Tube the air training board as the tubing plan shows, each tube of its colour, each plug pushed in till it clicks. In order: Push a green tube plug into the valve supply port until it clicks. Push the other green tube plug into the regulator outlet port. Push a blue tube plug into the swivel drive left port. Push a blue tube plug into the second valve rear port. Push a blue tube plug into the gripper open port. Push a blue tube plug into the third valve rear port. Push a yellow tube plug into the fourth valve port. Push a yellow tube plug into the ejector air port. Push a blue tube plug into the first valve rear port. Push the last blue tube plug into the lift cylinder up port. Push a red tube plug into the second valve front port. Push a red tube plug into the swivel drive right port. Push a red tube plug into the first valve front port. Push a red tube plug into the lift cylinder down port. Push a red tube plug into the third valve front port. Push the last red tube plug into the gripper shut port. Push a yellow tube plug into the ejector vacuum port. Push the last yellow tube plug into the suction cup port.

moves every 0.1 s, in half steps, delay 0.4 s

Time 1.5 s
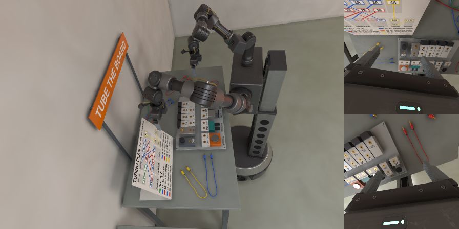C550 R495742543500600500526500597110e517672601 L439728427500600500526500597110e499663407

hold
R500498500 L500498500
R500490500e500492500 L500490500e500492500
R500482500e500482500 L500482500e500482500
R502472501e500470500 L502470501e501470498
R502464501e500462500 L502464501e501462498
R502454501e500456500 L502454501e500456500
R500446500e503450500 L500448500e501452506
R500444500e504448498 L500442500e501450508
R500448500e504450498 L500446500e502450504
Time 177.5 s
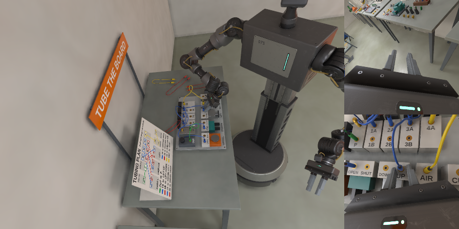C550 R500792491436576488481500598028e484721545 L602750323450545426453558566028e696737402

R439410474537410518500
R442440474532426521500
R459468482522452517500
R469484484518466513500
R472486487518472513500
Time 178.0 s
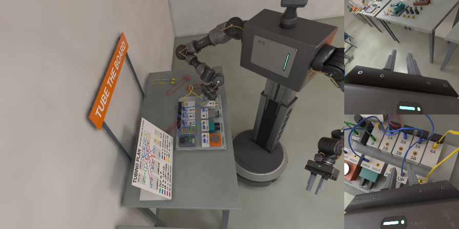C550 R494772488445579473441486579028e476701558 L602750323450545426453559566028e696737402

R472486487516472512500e481450488
R474488485517472510500e464424465
R472488484517470510500e450404427
R470488487520470513500e452396401
R466488489522468514500e465410411 Le501500498
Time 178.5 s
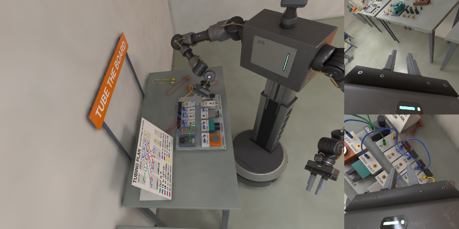C550 R485765484446577466420466549028e474693560 L602750323450545426453558566028e696737402

R468494493523470512500
R470496497523470512500e491470476
R471494496520470513500e501488508
R459492492531456518500e503500522
R441488478548434526500e503508520
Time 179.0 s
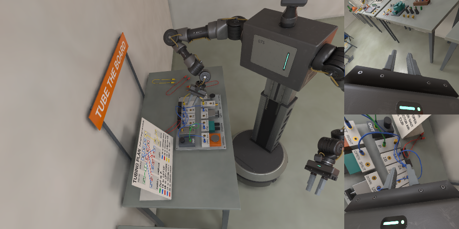C550 R477762480448578465415450517028e463669541 L602750323450545426453558566028e696737402

R423486469562416531500e505508516
R418492469566410532500
R418500469567410531500
R418508466568408526500
R416530465570408520500e491498438
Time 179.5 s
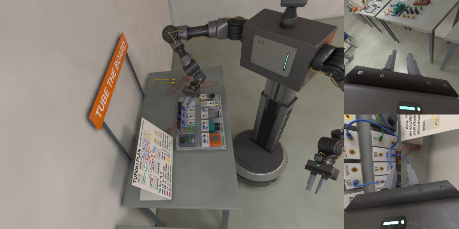C550 R466759477449580467427440467028e464669545 L602750323450545426453559566028e696736402

R414554465569410515500e491510423
R424578465561424506500
R437592467545444496500e501542408
R463592480529468492500e508562433
R482588494516484489500
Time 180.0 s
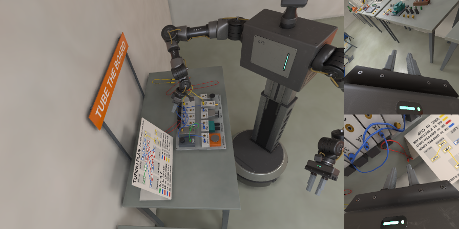C550 R445763469455586478493471405028e462667533 L602750323450545426453558566028e696737402

R496574502509496492500
R500556503
R504534501
hold
hold
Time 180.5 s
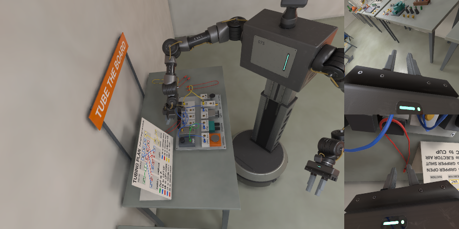C550 R434784464466593490527500404028e463679517 L602750323450545426453558566028e696737402

R500500500498500499500
hold
hold
R510514507501488498500
R520528513502478497500
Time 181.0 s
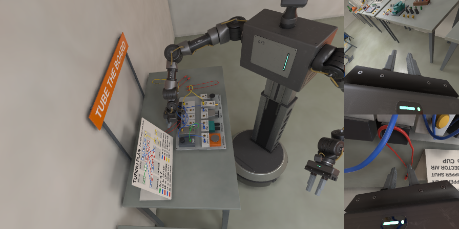C550 R434790464466594491527501404028e464682515 L602750323450545426453558566028e696737402

R525542516502472497500
R524546515501474496500
R516546512e507534510
R506536505e508534506
R502522501500498500500e506524505
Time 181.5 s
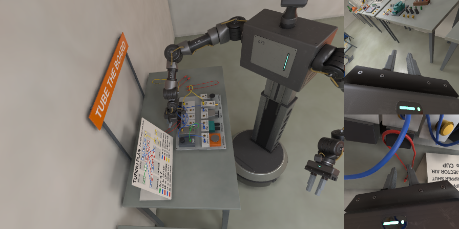C550 R436793465469594489534500406028e464683517 L602750323450545426453558566028e696737402

Re502508501
hold
hold
hold
R498500499500500500472
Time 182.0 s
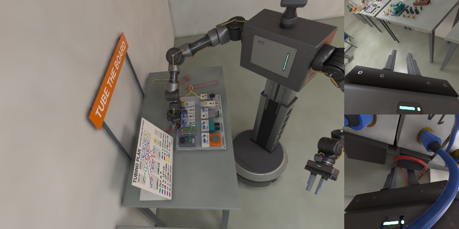C550 R439802467472595486545500411028e466690519 L602750323450545426453559566028e696737402

hold
R500500500
hold
hold
hold
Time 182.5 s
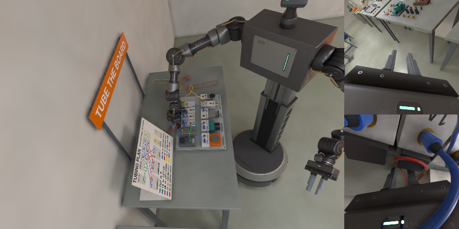C550 R439802467472595486545500411015e466690519 L602750323450545426453559566028e696737402

hold
hold
R498478503
R491458508499498502500
R468452526496494502500
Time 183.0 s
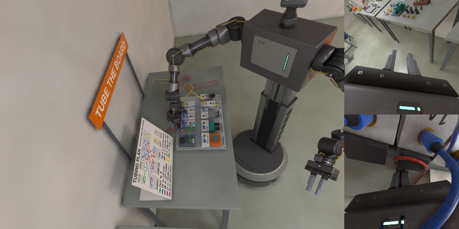C550 R439802467472595486545500411003e466690519 L602750323450545426453558566028e696737402

R447464547496490502500
R432472564495486504500
R431480568494484505500
R437488573492484507500
R442494577492486507500e510502573
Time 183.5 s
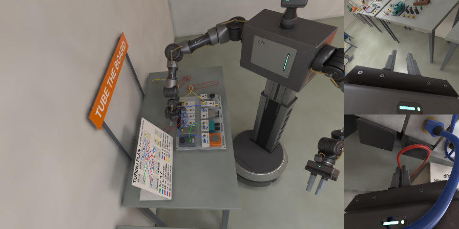C550 R434795472471594484548499412003e464684526 L602750323450545426453558566028e696737402

R450500580494486505500
R453504582494486505500
R462506587492484507500
R476508592491484508500
R503510592491484508500
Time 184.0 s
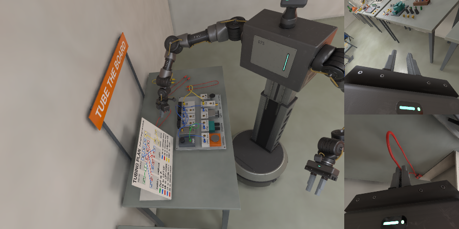C550 R419792490470592475559497419003e465683543 L602750323450545426453558566028e696737402

R530514590492484507500
R549514584494484508500
R554512581494486508500
R557512578494486508500
R555512577492486507500
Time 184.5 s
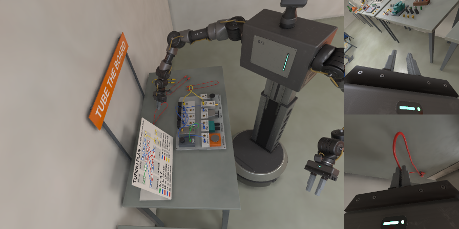C550 R415794510468589466569496428003e469684555 L602750323450545426453558566028e696737402

R557512578492486507500
R558510576494488508500
R551510571494488508500e530504543
R543514560494490508500e528512533
R526522539496492505500
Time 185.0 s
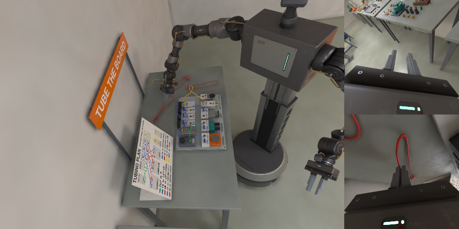C550 R430797531468584457578498438003e479683576 L602750323450545426453558566028e696737402

R514528518
R502520504
R500510500
hold
hold
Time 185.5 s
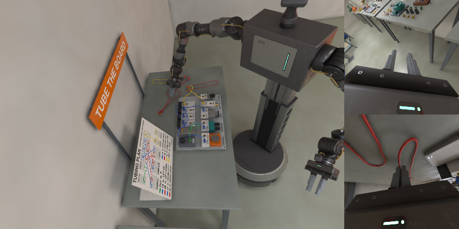C550 R439802544467581451583500444003e484686581 L602750323450545426453558566028e696737402

hold
hold
R499500502500484500500
R499500502500468500500
R499500502500460500500
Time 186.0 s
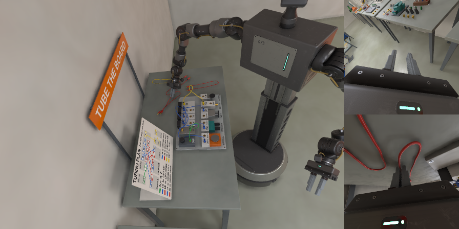C550 R439803544467581451583500444003e484687581 L602750323450545426453558566028e696737402

R500500500500466500500
R500498500500480500500
hold
hold
R502500501
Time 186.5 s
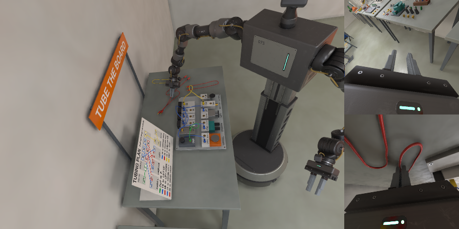C550 R439803544477581446592500461003e483688579 L602750323450545426453558566028e696737402

hold
R500500500500500500525
hold
hold
hold
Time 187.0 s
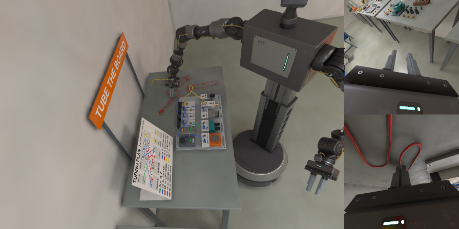C550 R439803544480581444594500467003e483689579 L602750323450545426453558566028e696737402

hold
hold
R500488500
R502468501
R489454484500506500500
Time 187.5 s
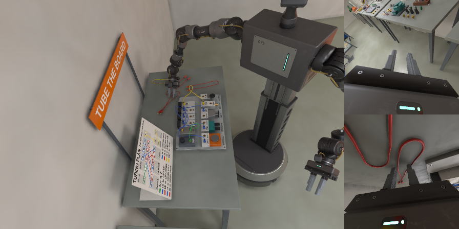C550 R439803544480581444594500467028e483689579 L602750323450545426453558566028e696737402

R469458452499514502500
R444470415495524504500
R429486394495532504500
R424492388493534502500
R428496396492532504500
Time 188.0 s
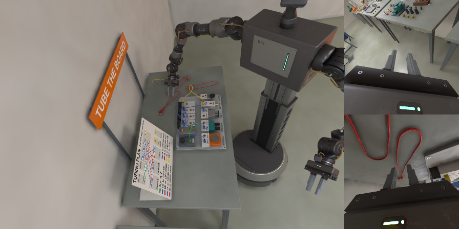C550 R436796541477580445593501462028e483683581 L602750323450545426453559566028e696737402

R439494409494528505500
R449496424495524504500
R461494438495520504500
R470496453496514502500
R480498470498510503500
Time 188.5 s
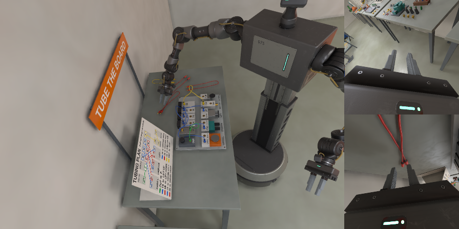C550 R419794515461576449580500440028e477688570 L602750323450545426453558566028e696737402

R491498486
hold
hold
hold
R501502508504486498487
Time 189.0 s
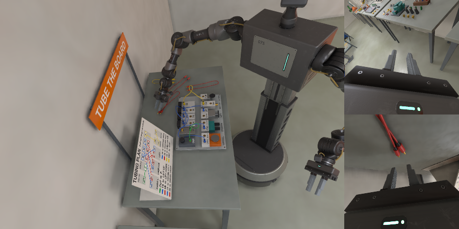C550 R412793505454574451573500431028e475691563 L602750323450545426453558566028e696737402

R504506515508470496500
R505508524511458496500
R508510526512452497500
R507510530511448496500
R508510529509448494500
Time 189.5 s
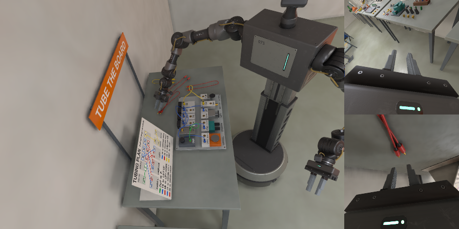C550 R413793507459576449579501438025e474691563 L602750323450545426453558566028e696737402

R507510528506448495500
R508514526505448496500
R508522526502452497500
R506530519500460497500
R504534511498476499500
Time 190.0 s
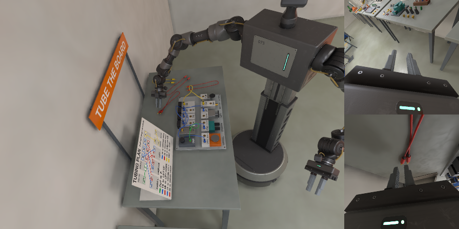C550 R415795513485581443597501476015e472692557 L602750323450545426453558566028e696737402

R505534504500490500500
R503522502
hold
hold
hold
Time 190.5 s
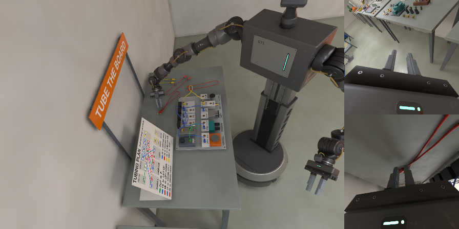C550 R416802518503581442600500505015e477711542 L602750323450545426453559566028e696737402

hold
hold
R500500500500500500485
hold
hold
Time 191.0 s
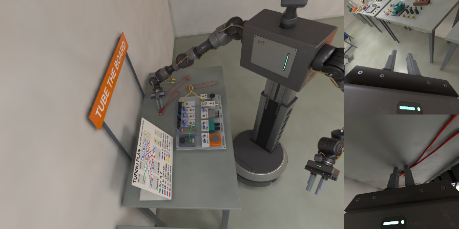C550 R416804518503582442600500505015e478714540 L602750323450545426453559566028e696737402

hold
hold
hold
R500498500500500500536
hold
hold
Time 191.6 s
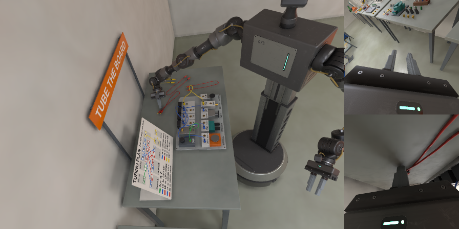C550 R416804518503582442600500505000e478715540 L602750323450545426453558566028e696737402

R500500500
hold
hold
R498492499
R498478499
R499462502
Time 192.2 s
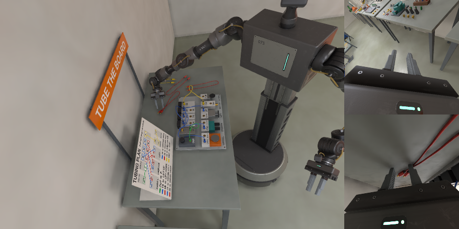C550 R416803518503582442600500505036e478714540 L602750323450545426453558566028e696737402

R502454501
R502456501
R502464501
R502476501
R500488500
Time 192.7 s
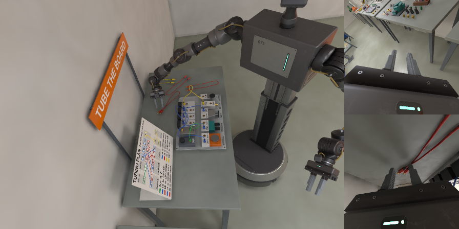C550 R416799518502582442600500504036e473701549 L602750323450545426453559566028e696737402

hold
R500500500
hold
R501500498500502500478
R496502489503518500500
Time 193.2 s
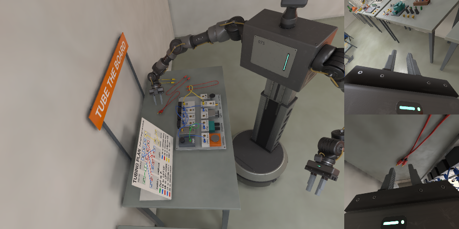C550 R416792518502582442600500504036e471694552 L602750323450545426453558566028e696737402

R490506477506538499500
R487508468507558498500e501476528
R485510464506568499500
R483510462503572502500
R480512463499572504500
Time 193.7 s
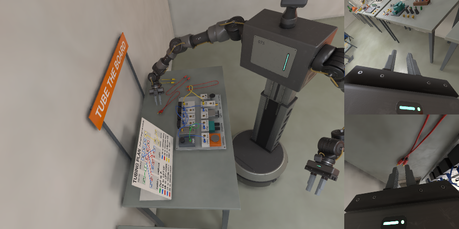C550 R415793516496583444600500493014e471691554 L602750323450545426453559566028e696737402

R483522470495566504500
R488532473495556504500
R495540484496534502500
R498538493499514502500
R499526502
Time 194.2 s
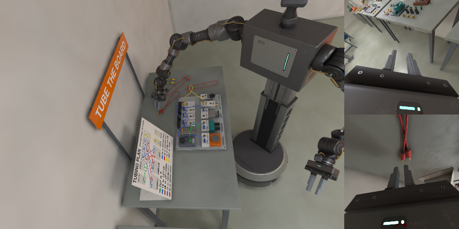C550 R411796507465583456579500439014e472691558 L602750323450545426453558566028e696737402

hold
R502502501
hold
hold
R500500500500500500486
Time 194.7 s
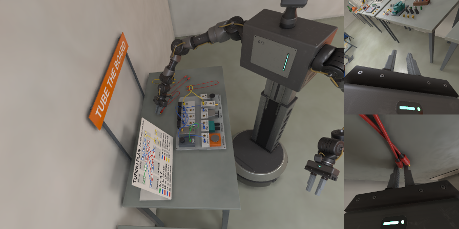C550 R410803505458582461568500427014e473698554 L602750323450545426453558566028e696737402

hold
hold
hold
hold
hold
hold
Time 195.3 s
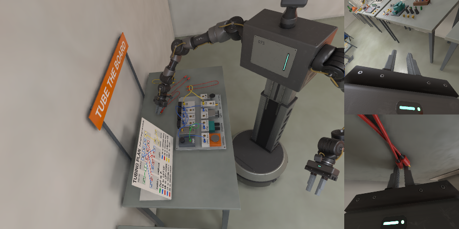C550 R410804505458582461568500427005e473698554 L602750323450545426453558566028e696737402

hold
R498480499
R493462500
R466458502
R442474504
R438502503
R452526501
R474538501
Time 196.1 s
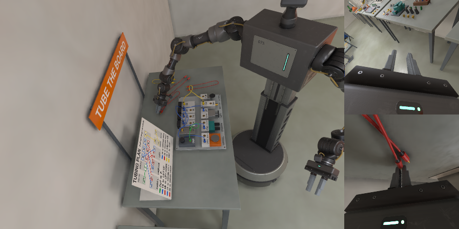C550 R409799505458582461568500427005e472694556 L602750323450545426453559566028e696737402

R488532499
R500520500
hold
hold
hold
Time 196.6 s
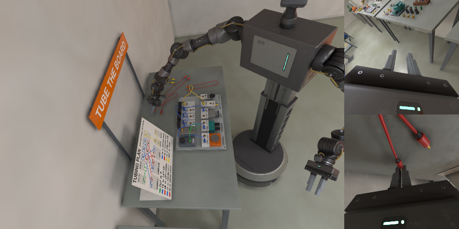C550 R398802506459582461569500427005e472702544 L602750323450545426453558566028e696737402

hold
R500502500500500500523
hold
hold
hold
R498500499
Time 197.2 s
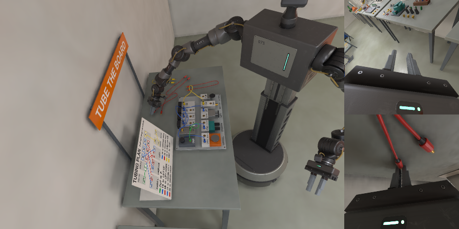C550 R398804506458582461568500427005e473703544 L602750323450545426453558566028e696737402

hold
hold
hold
R502500504496500505500
R507498510489500512500
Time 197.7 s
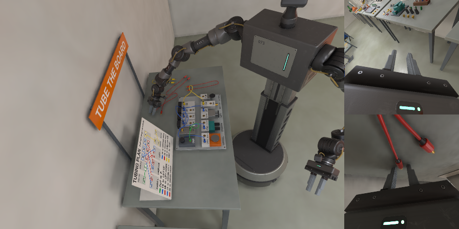C550 R398804506458582461568500427028e473703544 L602750323450545426453558566028e696737402

R511496518482500517500
R515494524479500522500
R516494522479500522500
R514496518484500518500
R508498509489500512500
R504498505
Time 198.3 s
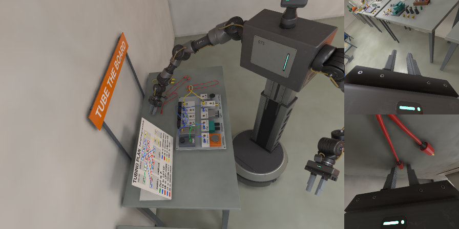C550 R399803507453577456568500427028e474704549 L602750323450545426453558566028e696737402

hold
R500500500499500502500
hold
hold
R500498500500500500472
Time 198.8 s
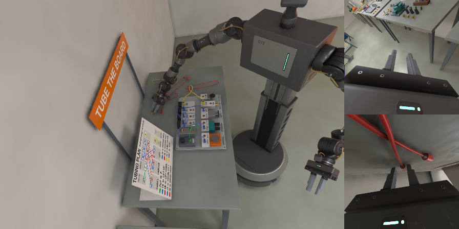C550 R402802511444564448568500427028e479708557 L602750323450545426453558566028e696737402

hold
hold
hold
hold
hold
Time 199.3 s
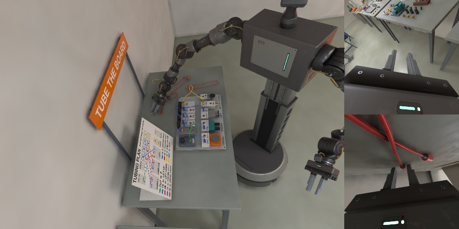C550 R402802511444564448568500427027e479708557 L602750323450545426453558566028e696737402

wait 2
R500478500496504499500
R500452500488512496500
R501422498471534488500e492440554
R509410492452554477500
R522406477437568467500
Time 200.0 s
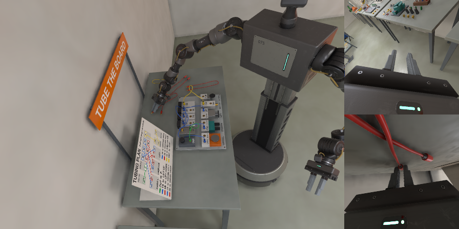C550 R402802511443564447568499426012e479708557 L602750323450545426453558566028e696737402

R535418464430572460500
R545434451426570455500
R549444445422570451500
R552454441422568451500
R553460440422570451500
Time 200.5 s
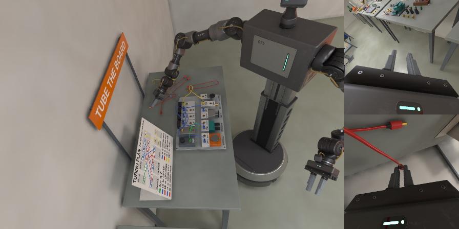C550 R405781507432556452526456414012e480695571 L602750323450545426453559566028e696737402

R553464440420570453500e499510492
R552468441422570454500
R553466440421570455500
R554464438421572455500
R556464439420572457500
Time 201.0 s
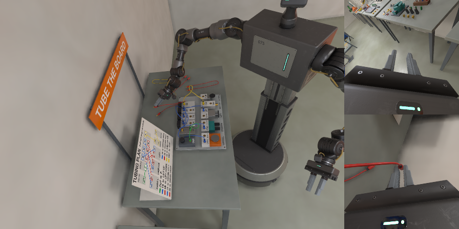C550 R416770494427554457464417458012e482694574 L602750323450545426453559566028e696737402

R561466439418572459500
R579472442424574458500
R597480451431578455500
R615498477443580452500
R627520508456582449500e552598457
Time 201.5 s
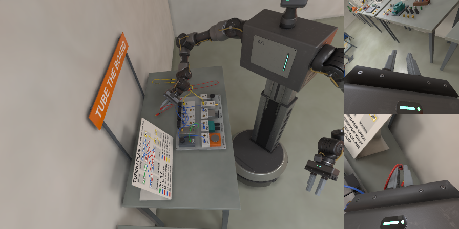C550 R431761478423555467437444554012e482702568 L602750323450545426453558566028e696737402

R632540534463588452500e540570457
R623550543470592460500e522546457
R604568541485582474500e516538452
R581580529500564487500e514536448
R546582515510540500500
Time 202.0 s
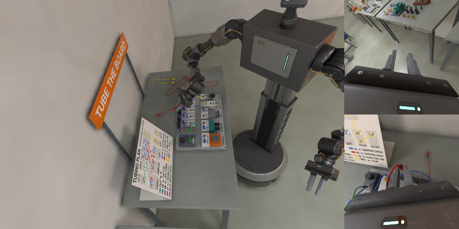C550 R460762474432573489483500599012e490723557 L602750323450545426453558566028e696737402

R519578504515522504500
R504562501510510503500
R500546500506504502500
R499524502
R499510502
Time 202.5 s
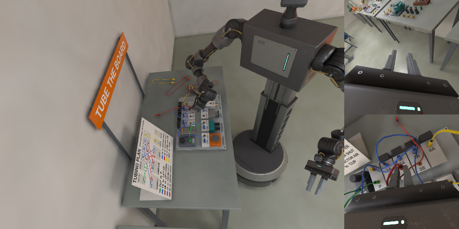C550 R476778480440579516530504595012e493730548 L602750323450545426453558566028e696737402

hold
hold
hold
R500504500
R499510502
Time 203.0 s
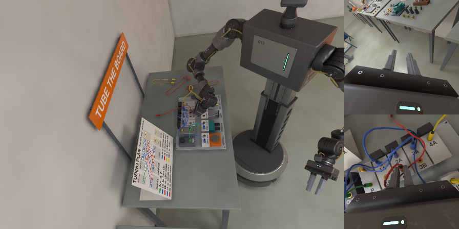C550 R477786480440577521533500594012e495732544 L602750323450545426453558566028e696737402

R499512502
R499512502
R500512500
R500512500
R500512500
R500514500
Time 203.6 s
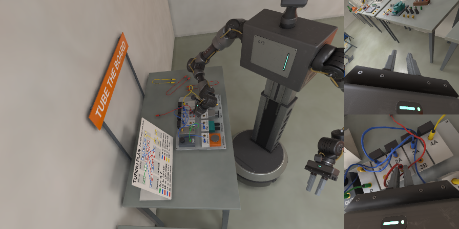C550 R476788480440577521533500594012e495733544 L602750323450545426453558566028e696737402

R500516500
R500516500
R500518500
R499520502
R500520503
